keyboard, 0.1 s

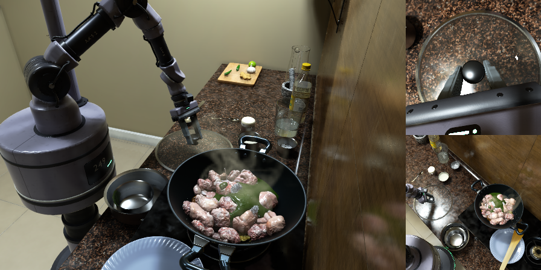R -29 703 1037, 32 90 -30, -69 0 -73, 43. Camera 764, 0 55 83, 100 -1 0

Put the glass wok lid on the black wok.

> r5 x10
